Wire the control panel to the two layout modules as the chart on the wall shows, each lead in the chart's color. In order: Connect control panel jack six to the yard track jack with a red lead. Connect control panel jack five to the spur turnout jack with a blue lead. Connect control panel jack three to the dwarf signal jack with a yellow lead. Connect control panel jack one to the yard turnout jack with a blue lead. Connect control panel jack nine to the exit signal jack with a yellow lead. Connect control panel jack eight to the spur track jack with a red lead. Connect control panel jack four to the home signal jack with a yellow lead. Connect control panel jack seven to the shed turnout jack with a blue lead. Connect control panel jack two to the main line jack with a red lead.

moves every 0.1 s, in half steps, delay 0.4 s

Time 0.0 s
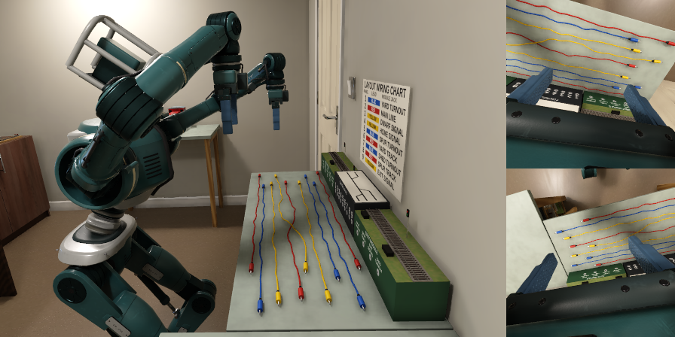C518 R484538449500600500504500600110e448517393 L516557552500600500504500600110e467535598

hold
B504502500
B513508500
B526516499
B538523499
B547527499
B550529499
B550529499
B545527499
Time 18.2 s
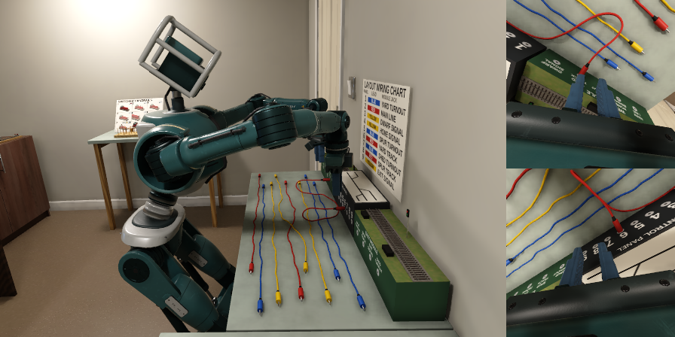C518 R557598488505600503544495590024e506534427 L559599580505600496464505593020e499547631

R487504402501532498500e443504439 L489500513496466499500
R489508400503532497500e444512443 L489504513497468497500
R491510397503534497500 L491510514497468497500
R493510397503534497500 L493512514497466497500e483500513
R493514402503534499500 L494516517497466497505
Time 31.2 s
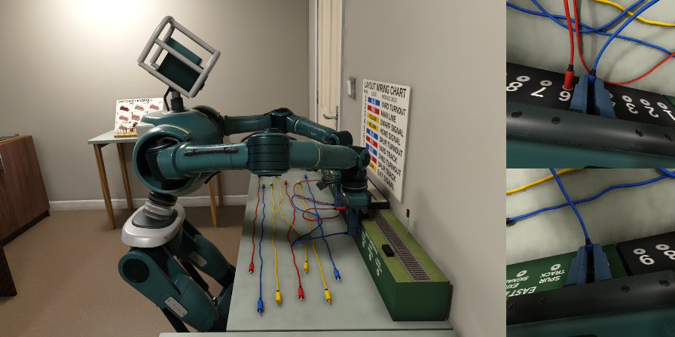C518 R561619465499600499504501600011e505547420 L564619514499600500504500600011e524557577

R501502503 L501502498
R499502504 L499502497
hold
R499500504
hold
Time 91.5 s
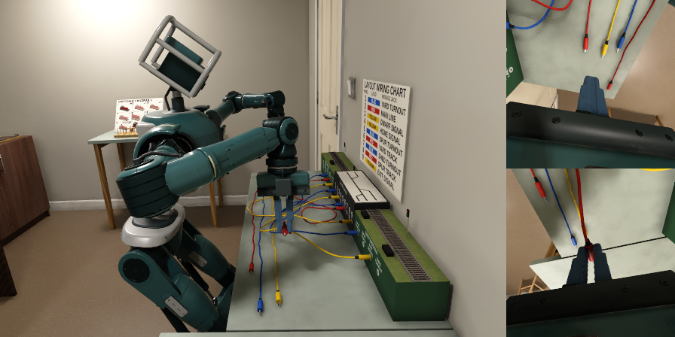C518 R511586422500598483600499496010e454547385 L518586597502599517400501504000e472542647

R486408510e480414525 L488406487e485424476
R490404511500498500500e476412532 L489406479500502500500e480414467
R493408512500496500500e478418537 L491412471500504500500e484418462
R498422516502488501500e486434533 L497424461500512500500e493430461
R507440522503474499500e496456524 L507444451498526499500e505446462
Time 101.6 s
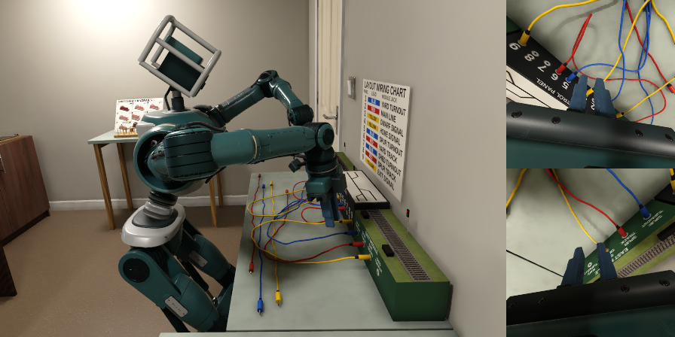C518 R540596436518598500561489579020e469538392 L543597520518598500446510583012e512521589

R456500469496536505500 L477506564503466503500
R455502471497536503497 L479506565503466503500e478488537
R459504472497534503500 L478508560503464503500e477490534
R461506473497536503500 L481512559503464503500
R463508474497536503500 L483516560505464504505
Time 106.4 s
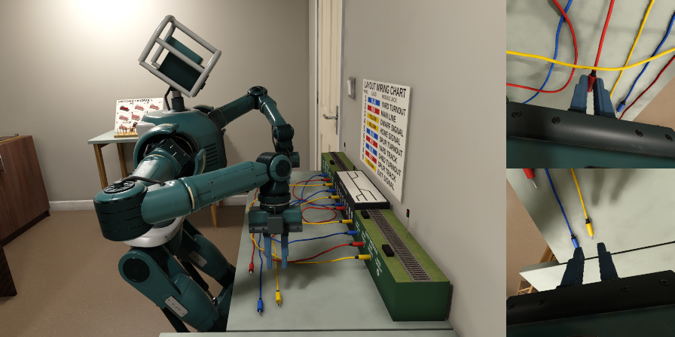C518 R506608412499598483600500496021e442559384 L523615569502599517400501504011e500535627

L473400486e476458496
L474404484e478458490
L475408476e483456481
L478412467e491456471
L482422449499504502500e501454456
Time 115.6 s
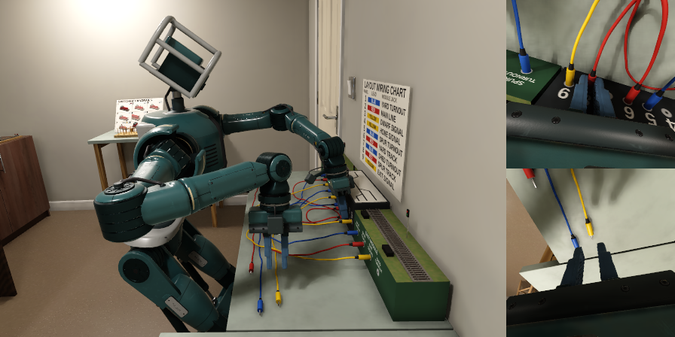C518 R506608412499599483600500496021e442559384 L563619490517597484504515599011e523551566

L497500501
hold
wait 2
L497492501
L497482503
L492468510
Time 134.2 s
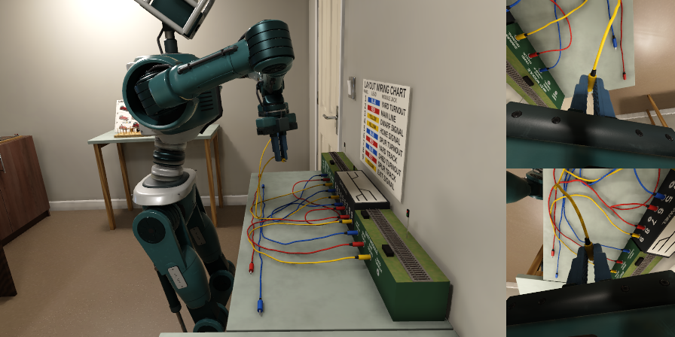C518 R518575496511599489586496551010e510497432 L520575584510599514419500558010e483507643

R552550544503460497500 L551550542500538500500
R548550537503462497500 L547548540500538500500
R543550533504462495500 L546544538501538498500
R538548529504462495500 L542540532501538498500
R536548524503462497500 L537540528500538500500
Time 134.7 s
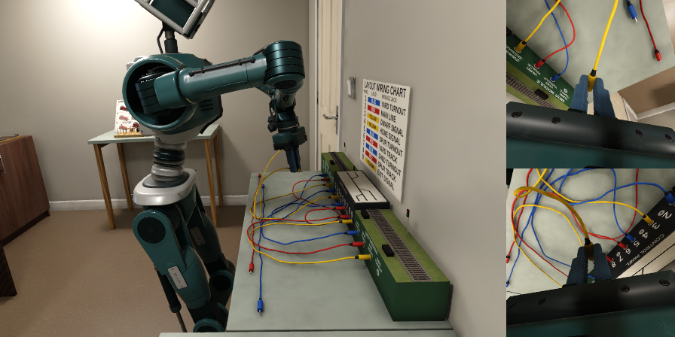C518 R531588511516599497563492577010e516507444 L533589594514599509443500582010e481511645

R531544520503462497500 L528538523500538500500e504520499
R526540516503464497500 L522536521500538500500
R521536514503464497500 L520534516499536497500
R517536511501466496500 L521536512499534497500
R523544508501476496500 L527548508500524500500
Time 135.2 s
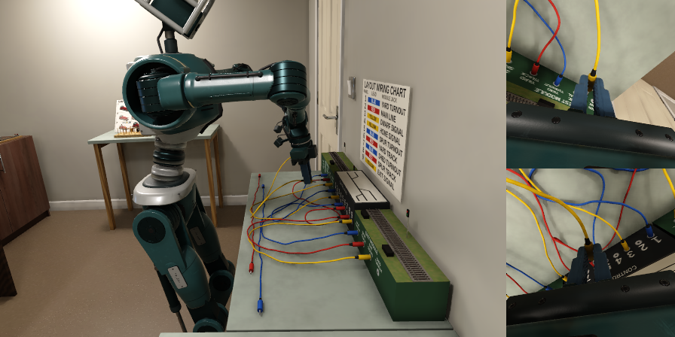C518 R541601519518598506532489594010e518516450 L545601603516599504475500597010e483515644

R534552506501488498500 L534556506500512500500
R543548505 L542550500
R545536504 L548538496
R542518502 L544522497
R533506502 L534510500
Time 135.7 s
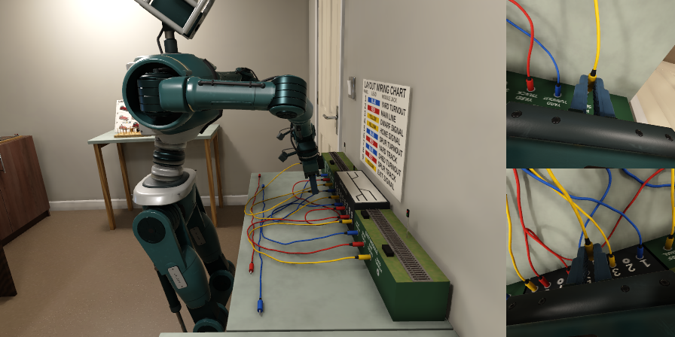C518 R547613522518598512505487599010e518525453 L551612606517599498503501600010e488520641

R525500501 L523502500
R517500500 L515500499
hold
hold
hold
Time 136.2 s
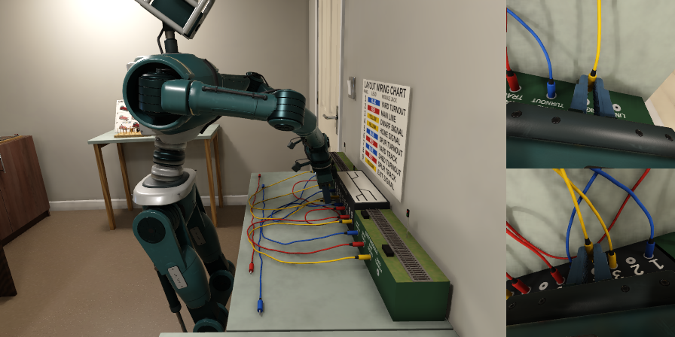C518 R558619523518598512504487599010e517531458 L562619606517598498504501600010e496523634

R505502498 L504498501
R510504497 L506498500
hold
hold
hold
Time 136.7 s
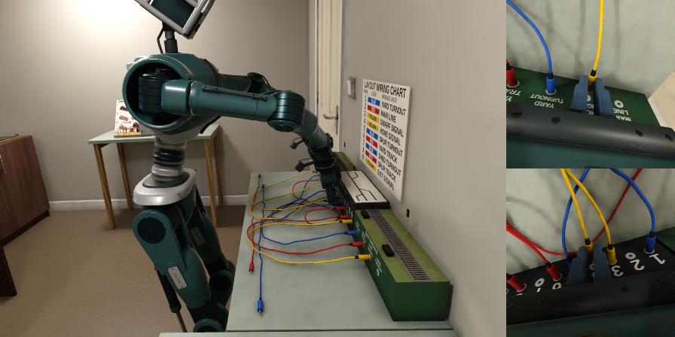C518 R560619523518598512504487599010e517531458 L563619606518598498504501600010e497524634

R501498498 L503500499
hold
L502498501
hold
hold
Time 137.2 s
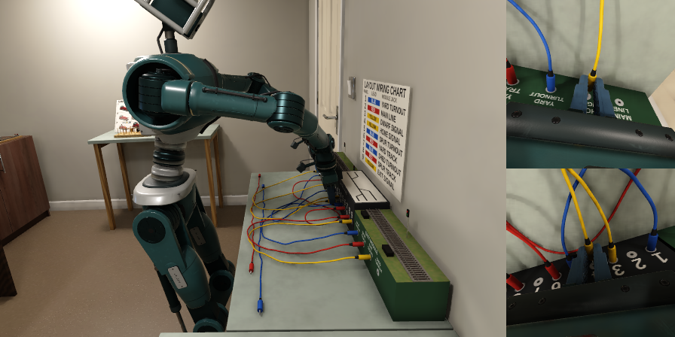C518 R561620523518598512504487599010e517531458 L564619606518598498504501600010e497524634

hold
R503500499
L501500498
R503500499 L503500499
R504500499 L504500499
R504500499 L506500500
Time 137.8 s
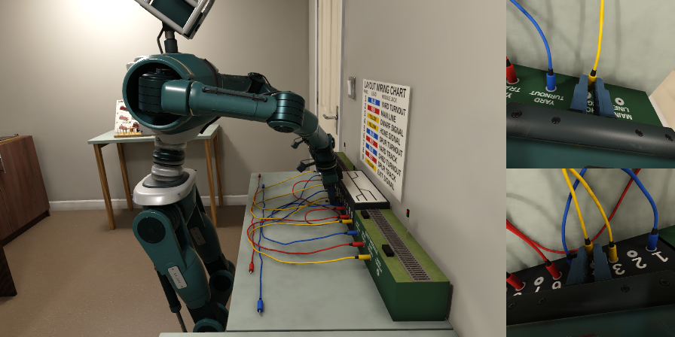C518 R561620522518598512504487599010e517531458 L564619606518598498504501600010e497524634

R506500500 L507500498
L506500500
R503500497
hold
hold
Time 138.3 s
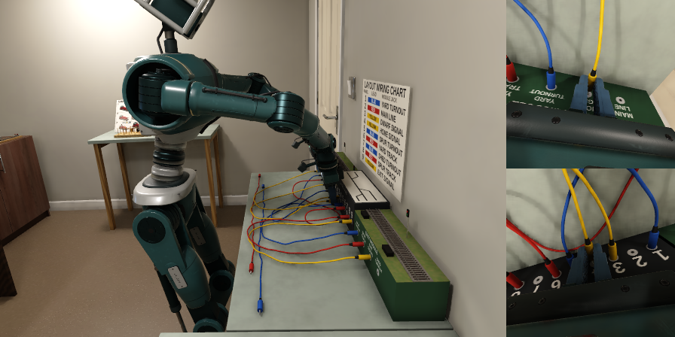C518 R562620523518598513504486599010e517532459 L565619606517598498504501600010e498524633

R507500498 L509500499
R511500498 L513500498
R514500497 L515502499
R514500497 L515502499
R516500497 L517502500
R518502498 L522502499501500498500
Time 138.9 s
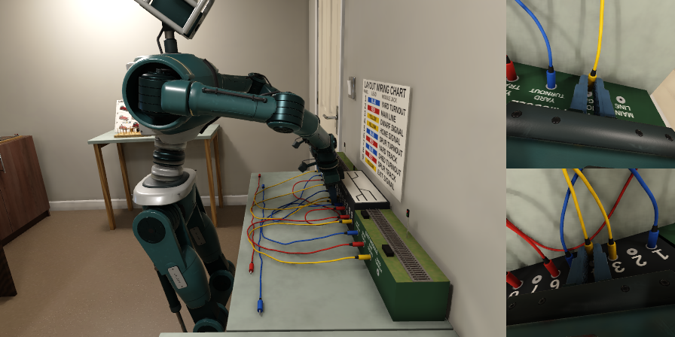C518 R562620523518598513504486599010e517532459 L566619606517598498504501600010e499524632

R518502498 L522502499
R518502496 L519504501
hold
R514502497
hold
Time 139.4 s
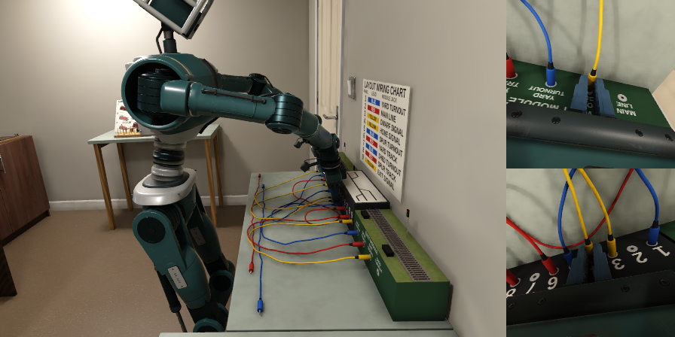C518 R564619522517598513504487599010e517533460 L568619606516599499504501600010e500525630

hold
R508500496 L511502500
R503500497 L506502500
R501500498 L502500501
R499500497 L499500502
hold
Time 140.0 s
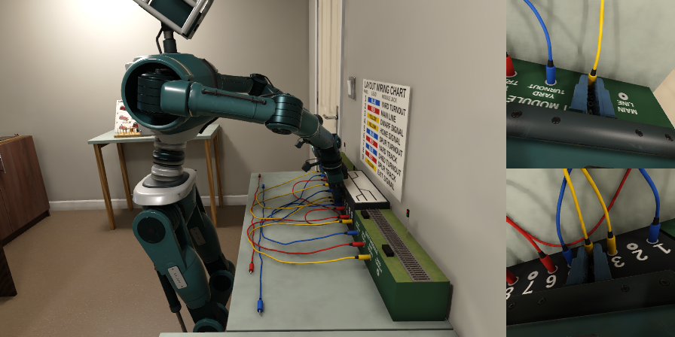C518 R565619522517598513504486599010e517533460 L568619606516599499504501600010e500525631

hold
R499500497500500500514 L500500500500500500515
R499500497500500500509 L500500500500500500510
hold
hold
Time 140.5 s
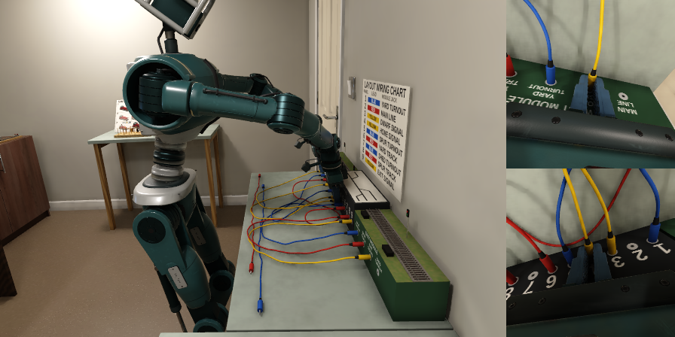C518 R565620522518598513504486599010e517532460 L568619606517599498504501600010e500525631

hold
hold
R496492499 L497492501
R495484496 L494482500
R490468488 L488470498e492476510
R482456479 L482460496e486472516
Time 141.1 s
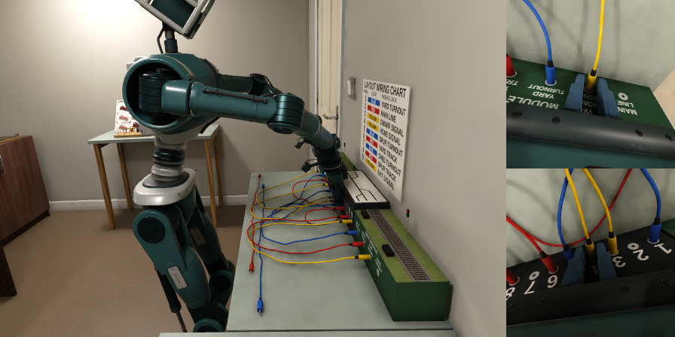C518 R565620522518598513504486599019e517532459 L568619606517598498504501600020e499525631

R471448464 L473450492
R458448451 L461448490
R450450437499502502500e489444426 L455450490500498500500
R446458427499508502500 L450460490500494500500
R446468421499520502500 L450468490500482500500
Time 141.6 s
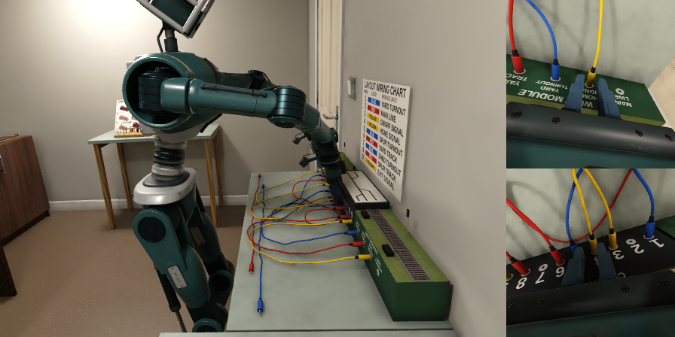C518 R561612519518597513504486599019e517525451 L565612606517598498504501600020e495519636

R448476415497530503500 L452472491500470500500
R451480412496534505500 L452478491499464502500
R452480410497534503504 L450482490499466502500
R451484408497532503500 L453488489499468502500
R449490405497532503500 L457490489500468500504
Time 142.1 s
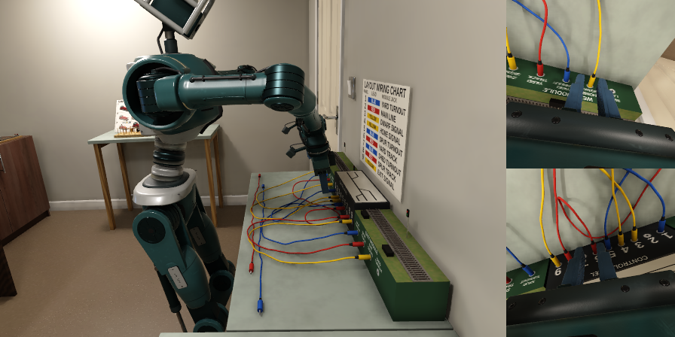C518 R548600500519598511514486598019e512513430 L552600603518598500495501600020e485515643

R450494409499530504500e442488430 L459492485500470500500
R449496413499530504500 L459496485500470500500
R451496412497530503500 L455498484500472500500
R452500408497530503500e418520432 L452500485499472502500
R454502409497528503500e411526436 L454502487499470502500e494500504
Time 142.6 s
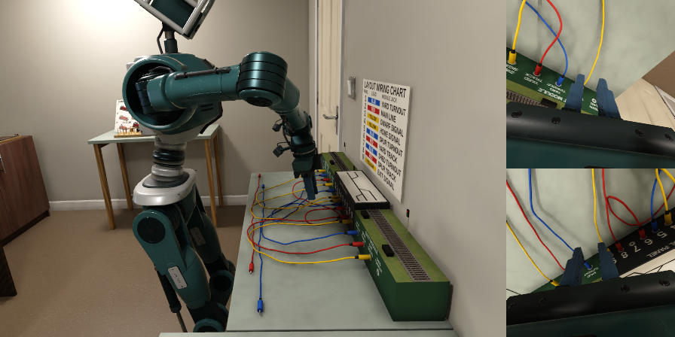C518 R535596476519598503543489590023e498509409 L540596600517598505464501593024e479515646

R452504410497530503500 L454504487500470500500
R455504413497530503500e407524451 L455506490500470500500
R453508413497532503504 L452512491499466502500
R454510411497536503500 L455510490500464500500
R455514413497538503500 L457510491502464501504
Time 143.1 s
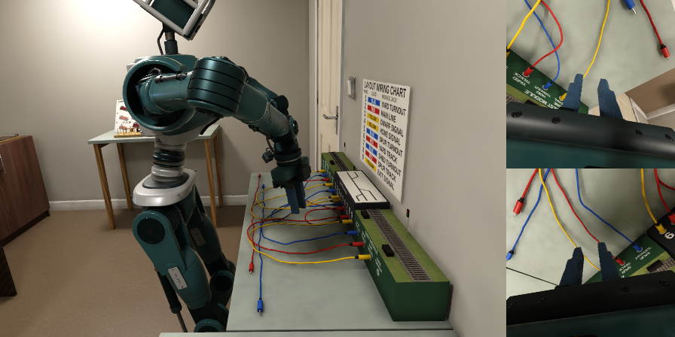C518 R522596452516599496566492575023e476512392 L527596596515598510440501580024e477515647

R457516420497536503500 L460514492500464500500
R459518430497536503500 L464520493500462500497
R467520439497538503500 L470522495499462502500
R473522446497538503503 L474522495499462502500
R477524453497538503500 L479524494500462500500
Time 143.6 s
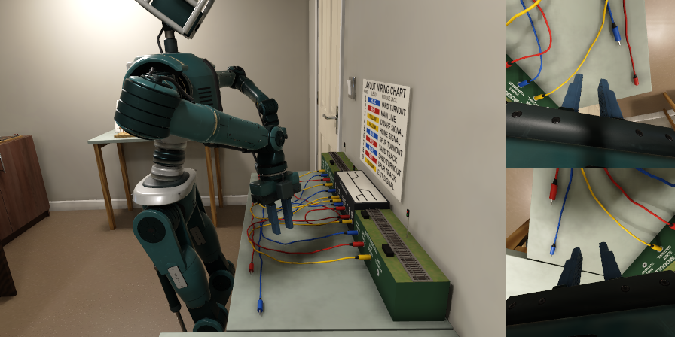C518 R509598428511599490586495550027e451518384 L515598593511598514418501557028e476517647

R478526460497538503495 L479526494500464500500
R482528468497536503500 L482524496500464500500
R484530473497534503500 L484526496500466500500
R485540471499524502500 L487542495500476500500
R484554469500510500500 L487558495500488500500
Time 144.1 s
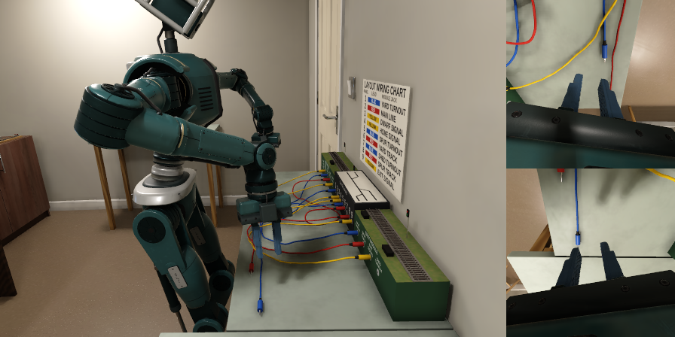C518 R501604413504599485598498517030e442519384 L508605592505598517403501525026e479520646

R485560476500502500500 L489562496
R490560488 L492558497
R497550497 L496546499
R499538502e520514503 L498536499
R499524502 L500524500
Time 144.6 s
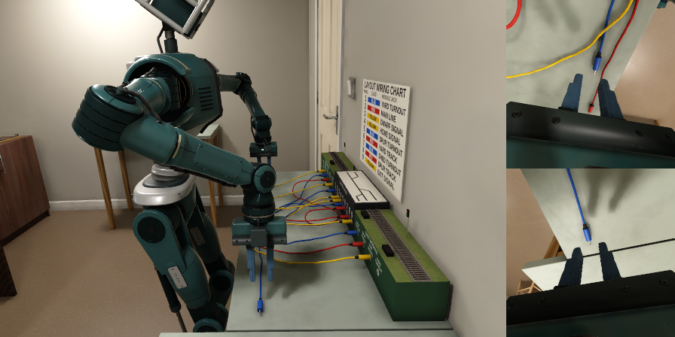C518 R497615405499599483600500496026e443520384 L504616591501598518400501504026e484525643

R499514502 L500514500
R502506501 L500506500
hold
hold
hold
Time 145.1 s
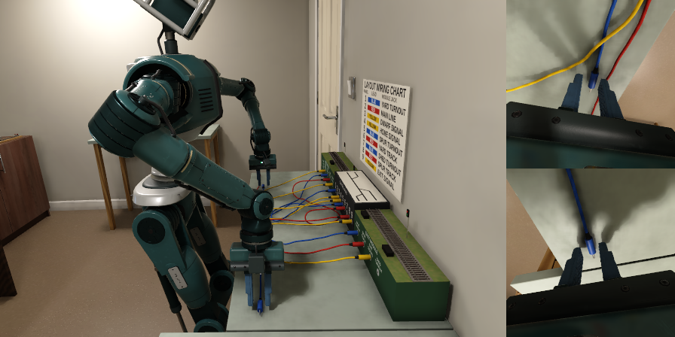C518 R496626404499599483600500496026e449522384 L503626591501598517400501504026e486530641

R500504500500500500492 L497504497500500500492
R502508501 L495510496
R502510501 L495510496
hold
R500502500 L498502499
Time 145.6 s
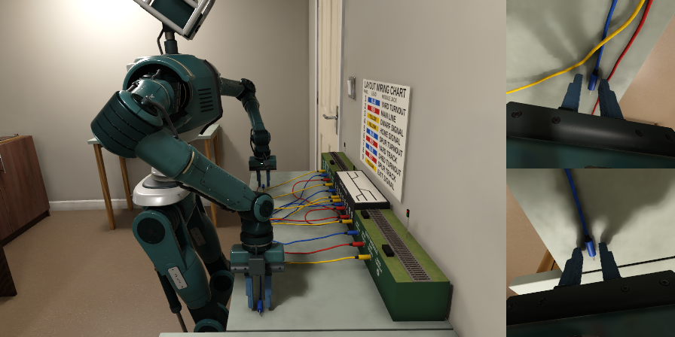C518 R496627405499599483600500496025e449522384 L503627590501598517400501504021e486530641

hold
R500500500500500500482 L500500500500500500482
hold
hold
hold
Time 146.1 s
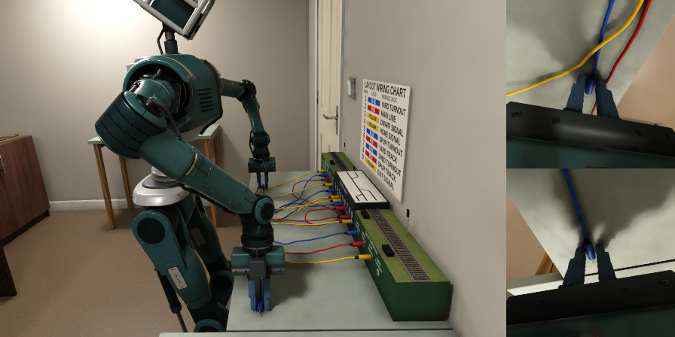C518 R496628405499599483600500496018e451523384 L502628590501598517400501504018e487531640

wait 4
R500496500 L500494500
R499490502 L499488497
R501482504 L500482494
R499474508 L498476493
R500466511 L497468490
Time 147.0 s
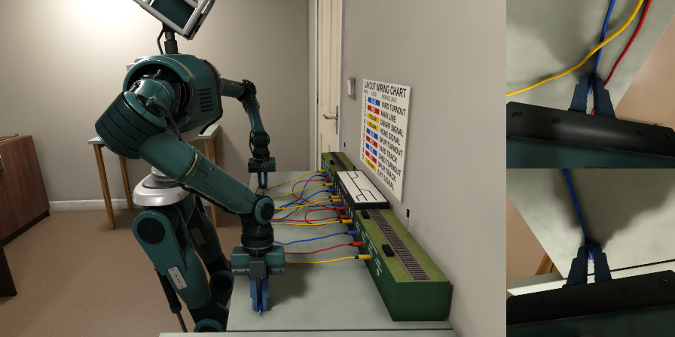C518 R496628405499599483600500496010e450523384 L502628590501598517400501504011e487531640

R502462513 L498462489
R500464511 L500462489
R499466508 L501466492
R498478506 L500480494
L499492497
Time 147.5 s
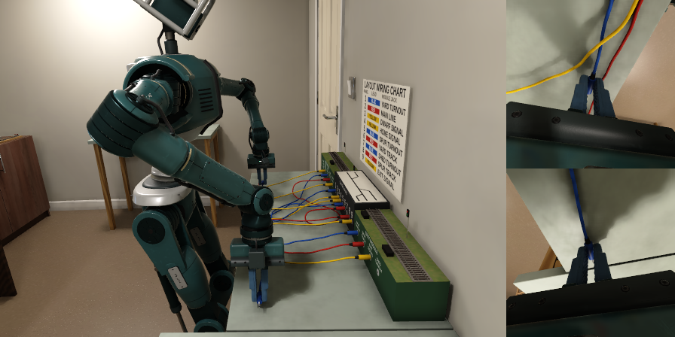C518 R496622406499599483600500496010e446521384 L502622588502598517400501504011e486529641

hold
L502500501
hold
hold
hold
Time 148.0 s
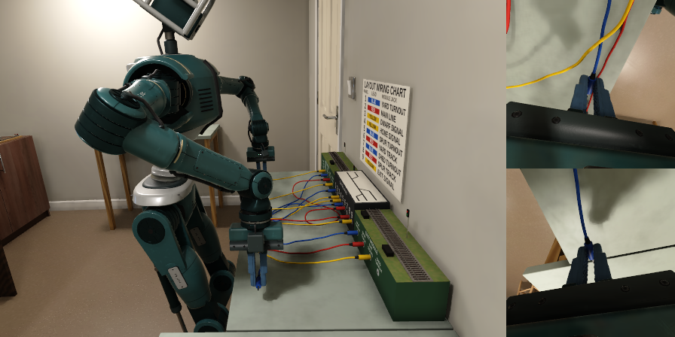C518 R496616408499599483600500496010e443521384 L502616586501598517400501504011e486527642

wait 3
Re506494500
R500498500 L500498500
R502494501 L502494501
R501486503 L503488499
R502472505 L505474498
R502460507 L507462498
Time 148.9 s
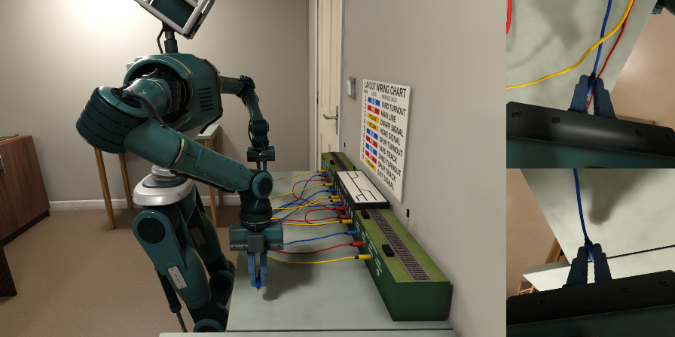C518 R496616408499599483600500496010e444520384 L502616586501598517400501504011e486526641

R500450506 L510446497
R501438509e470504500 L515432495
R502422511e469506504 L519420494
R502408513e471504502 L521412495
R502400511e477504504 L518402496
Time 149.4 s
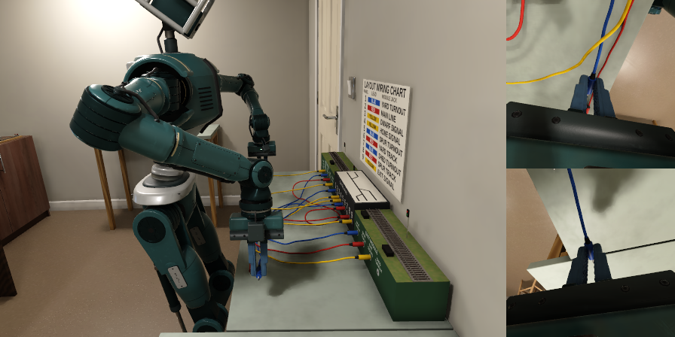C518 R496607410499599483600500496010e440519384 L504607586502599517400501504011e484523643

R502400507 L513400498
R502400505 L511396500
R502402505 L507396498e496460499
R502400507e513496498 L504396495e499458497
R501398509 L503396492e502460494
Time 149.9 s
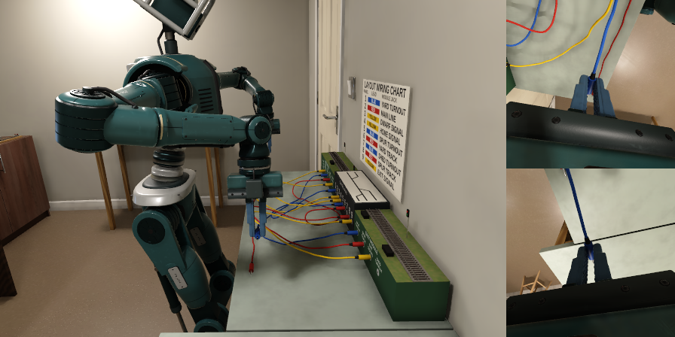C518 R497583412500599483600500496010e433520384 L508583585502599517400501504011e482515645

R499398508 L500400494e503464492
R498404506 L499410496
R500440506 L499444497
R502474505 L499476497
R504488506 L499490497
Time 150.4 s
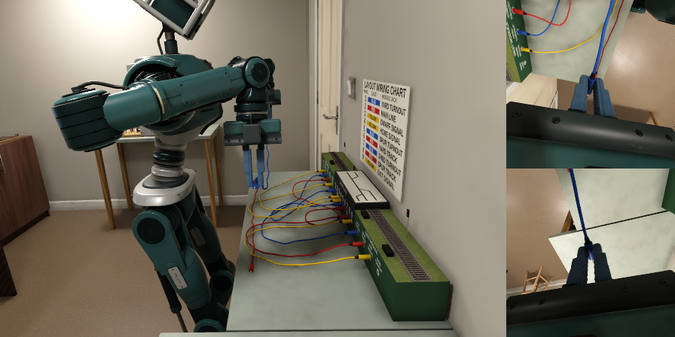C518 R497556414499599483600500496010e436519384 L509555584502598517400501504011e481505644

R504488506 L501490496
R502488505 L501490496
R502488505 L499488497
R502490505 L499488497
R504490506 L499490497
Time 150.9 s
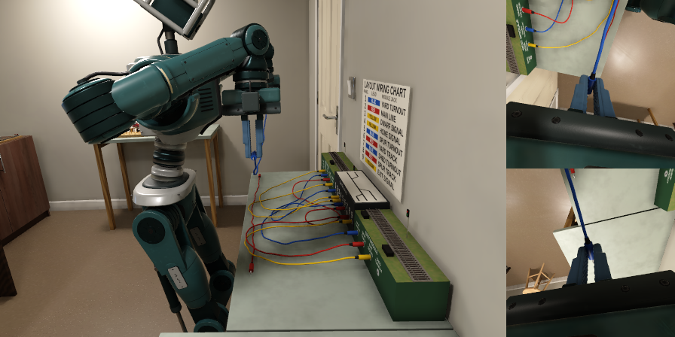C518 R497546416499599483600500496010e440516384 L509546583501598517400501504011e482501643

R504490508 L499490497
R504488506 L501488498
R503486503e506490500 L501488498
R501486503e506488500 L499490497
R501488504e508492503 L499490497
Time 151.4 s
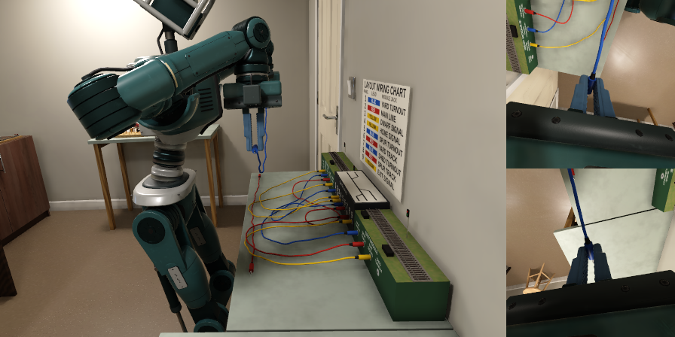C518 R498543417499599483600500496010e443515384 L509543582501598517400501504011e482500642

R502490505e502480501 L499490497e499498497
R504488512e506472502 L502488494e504496495
R514484543500496500500e527446508 L508488477500504500500
R524482579500490500500e553416517 L515492459500510500500
R534498593500480500500 L523506449498522499500
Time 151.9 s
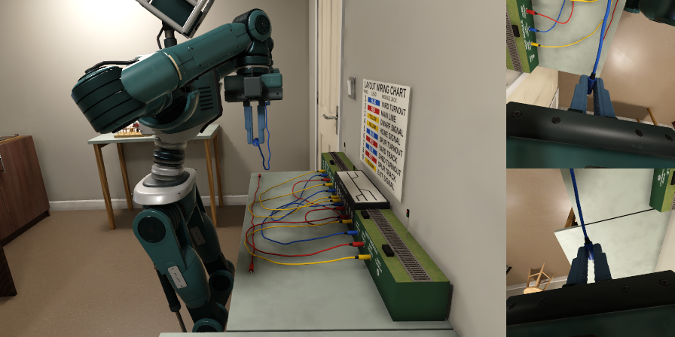C518 R498540418499599483600501496010e444512384 L508540581502598517400501504011e483498642

R539524593500470500500 L527524448496532499500
R543542586503464499500 L529538449497534497500
R545554580503464499500 L531548450497534497500
R548564573503464499500 L537560452497536497500
R550572567503464499500e578484543 L542566454494536498500
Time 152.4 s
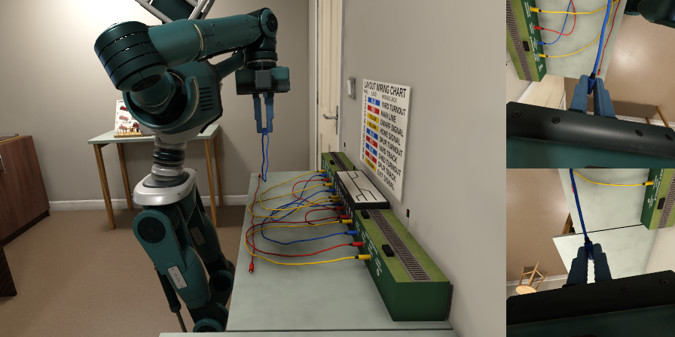C518 R505540437501598482599501510010e458494389 L513541571504599516402501519011e492495634

R552576557503462499500e572496541 L544572454494536498500
R552574544502462501500e565510537 L547576458497536497500
R550578531502460501500e556524529 L547578459497538497500
R548580522503460499500e548532522 L546578461497538497500e526534475
R544580514503460499500e539536514 L542574460495538496500e525530473
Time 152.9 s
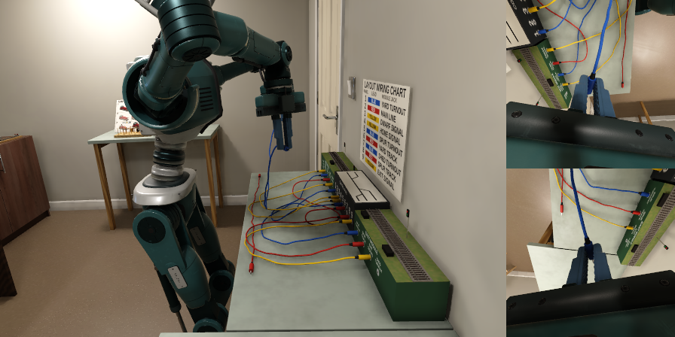C518 R518557455507598483591501542010e479487400 L523557558511599511413504550011e503501626

R541574504501462498500e530536511 L541568457495538496500
R537570492501462498500e515542499 L536564454497538497500
R532560482503460499500e502552484 L533558450497538497500
R529552468502460501500e491548478 L528552446497538497500
R526548458500462500500e483538477 L524550441495538496500
